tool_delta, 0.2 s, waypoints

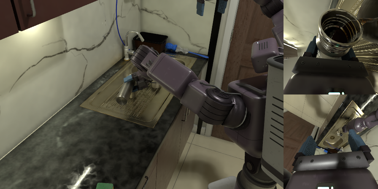R 293 300 1091, 0 100 0, -94 0 -35, 94. L -71 762 1241, -92 36 -15, 36 93 3, 64. Camera 893, 0 55 83, 100 -1 0

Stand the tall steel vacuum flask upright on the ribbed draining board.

R501500500 L497509504490508479490
